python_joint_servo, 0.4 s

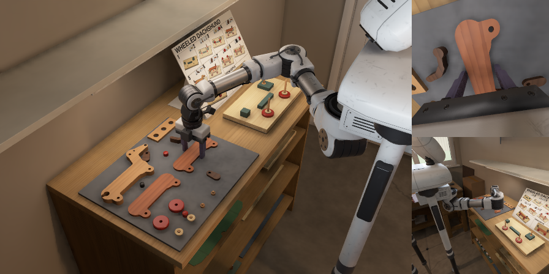R joints 49 97 -95 111 -86 83 -28, 701 51 22, 0 0 -100, -100 1 0, 62. Torso joints 620. Base. Camera 88 900 956, 42 -64 -64, -84 -54 -1
arm.servo_j([0.857, 1.687, -1.664, 1.945, -1.495, 1.441, -0.484])
arm.gripper.move(0.062)
torso.move(0.620)
base.move(0.000, 0.000, 0.000)

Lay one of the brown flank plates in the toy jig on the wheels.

arm.servo_j([0.859, 1.692, -1.657, 1.944, -1.488, 1.445, -0.487])
arm.gripper.move(0.041)
